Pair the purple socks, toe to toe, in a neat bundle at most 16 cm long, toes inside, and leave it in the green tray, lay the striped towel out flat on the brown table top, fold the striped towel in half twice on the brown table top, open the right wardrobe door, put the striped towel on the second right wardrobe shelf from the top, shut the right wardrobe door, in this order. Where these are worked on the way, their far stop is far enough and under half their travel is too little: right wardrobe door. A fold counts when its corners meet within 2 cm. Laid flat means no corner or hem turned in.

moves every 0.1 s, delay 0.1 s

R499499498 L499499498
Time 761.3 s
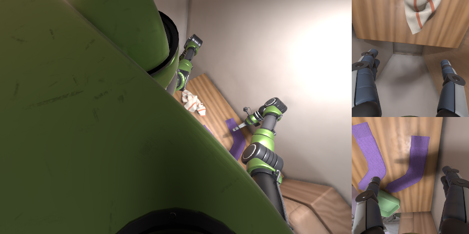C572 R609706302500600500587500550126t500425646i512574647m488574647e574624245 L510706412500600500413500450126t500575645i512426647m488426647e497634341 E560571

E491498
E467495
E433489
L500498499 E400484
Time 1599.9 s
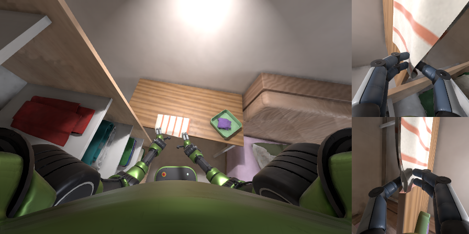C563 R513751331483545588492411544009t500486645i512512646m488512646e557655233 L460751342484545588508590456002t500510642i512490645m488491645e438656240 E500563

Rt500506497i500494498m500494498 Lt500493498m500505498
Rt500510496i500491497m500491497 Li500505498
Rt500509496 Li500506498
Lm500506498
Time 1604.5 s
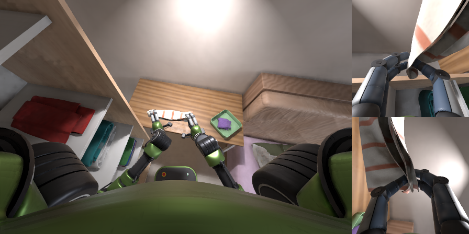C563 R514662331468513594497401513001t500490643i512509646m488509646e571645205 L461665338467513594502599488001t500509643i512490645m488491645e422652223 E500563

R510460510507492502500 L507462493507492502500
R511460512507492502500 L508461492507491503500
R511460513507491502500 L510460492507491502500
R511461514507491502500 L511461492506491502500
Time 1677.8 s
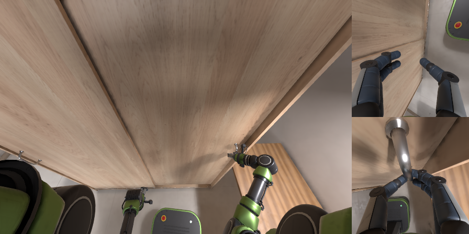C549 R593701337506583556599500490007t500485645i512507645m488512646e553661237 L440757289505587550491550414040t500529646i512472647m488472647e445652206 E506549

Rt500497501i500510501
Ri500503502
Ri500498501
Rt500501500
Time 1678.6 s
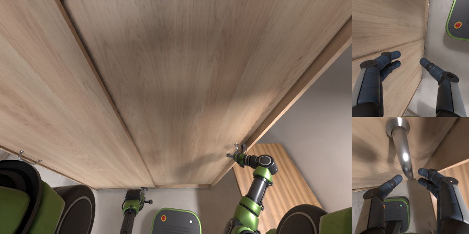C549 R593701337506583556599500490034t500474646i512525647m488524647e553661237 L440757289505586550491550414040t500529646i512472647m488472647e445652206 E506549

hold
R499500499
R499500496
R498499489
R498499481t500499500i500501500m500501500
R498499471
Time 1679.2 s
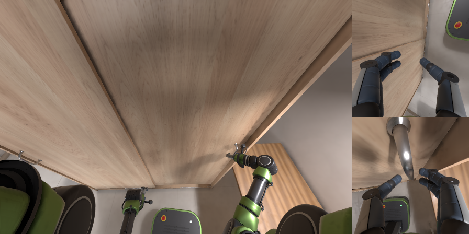C549 R592701336506583556599500490036t500473646i512526647m488526647e552661236 L440757289505587550491550414040t500529646i512472647m488472647e445652206 E506549

R498501462t500496500i500504500m500504500
R495503455t500491500i500509500m500509500
R491506450t500497500i500503500m500503500
R485511449t500491500i500510500m500509500
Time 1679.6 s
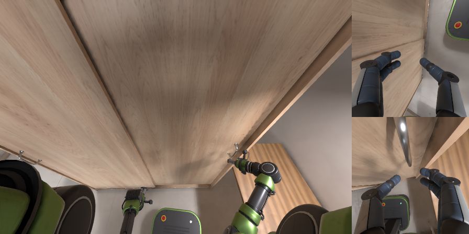C549 R592701326506583556599500490043t500469646i512529647m488529647e547661230 L440757289505586550491550414040t500529646i512472647m488472647e445652206 E506549

R481514449t500497500i500504500m500503500
R479515455t500489500i500511500m500511500
R479514461t500497500i500503500m500503500
R482511470t500490500i500510500m500510500
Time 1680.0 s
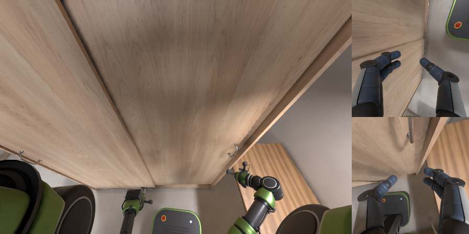C549 R587705310506582556599500490057t500462646i512537647m488536647e536659221 L440757289505586550491550414040t500529646i512472647m488472647e445652206 E506549

R486508478t500485500i500515500m500516500
R491505487t500483500i500518500m500518500
Rm500513499
hold
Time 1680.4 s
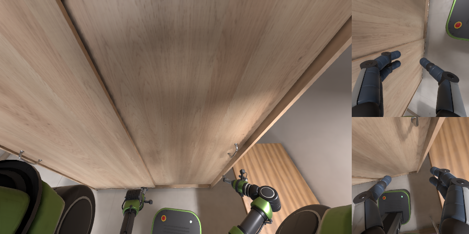C549 R582708303506582556599500490087t500447646i512552647m488552648e528656217 L440757290505586550491550414040t500529646i512472647m488472647e445652206 E506549

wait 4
R499500500
hold
R499500500
hold
hold
E494500
E476500
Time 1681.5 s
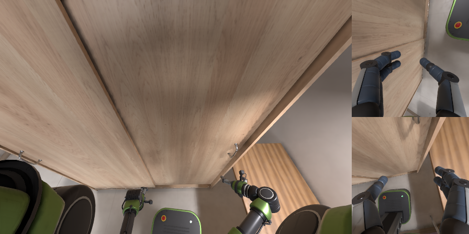C549 R581708302506583556599500490099t500442646i512558647m488558647e528656216 L440757289505586550491550414040t500529646i512472647m488472647e445652206 E506549

E449500
E418500
E389500
E364500
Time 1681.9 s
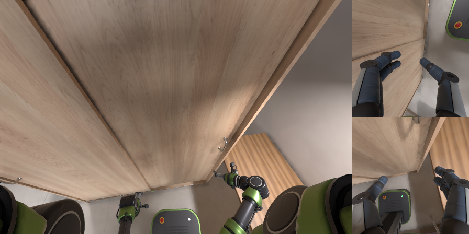C549 R567708316496583556600500507099t500442646i512558647m488558647e529656222 L430757279497586550506550414040t500529646i512472647m488472647e450652198 E496549

E347500
E338500
E337500
E345500
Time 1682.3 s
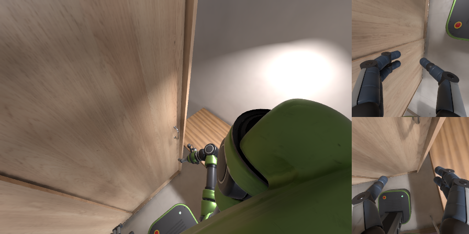C549 R503708341464583544578500563099t500442646i512558647m488558647e526656243 L412757232468586539554550433040t500529646i512472647m488472647e475652177 E461549

E360500
E383500
E413500
E446500
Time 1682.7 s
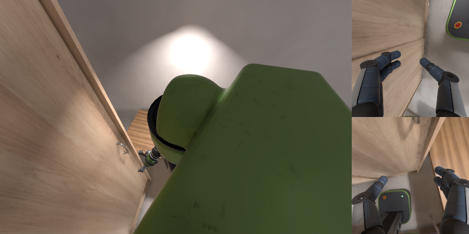C549 R435708325446583514526500597099t500442646i512558647m488558647e511656258 L425757183452586513583550477040t500529646i512472647m488472647e509652175 E425549

hold
hold
hold
hold
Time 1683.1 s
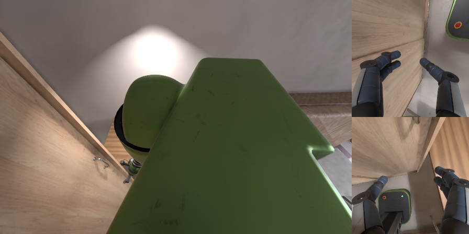C549 R419708312444583504508500600099t500442646i512558647m488558647e506656261 L435757171450586504586550493040t500529646i512472647m488472647e518652179 E414549

hold
hold
hold
hold
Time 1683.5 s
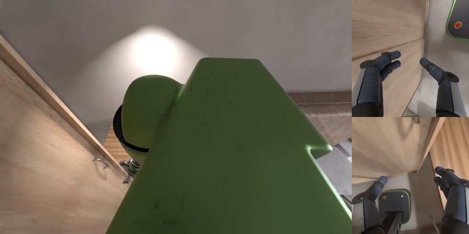C549 R418708312444583504508500600099t500442646i512558647m488558647e505656261 L435757171450586504586550493040t500529646i512472647m488472647e518652179 E414549

hold
hold
hold
hold
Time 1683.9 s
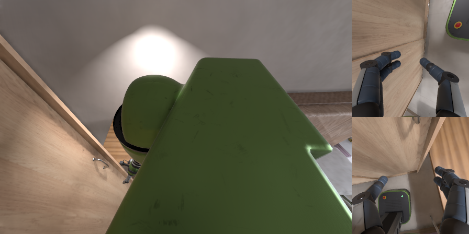C549 R418708312444583504508500600099t500442646i512558647m488558647e505656261 L435757171450586504586550493040t500529646i512472647m488472647e518652179 E414549

done
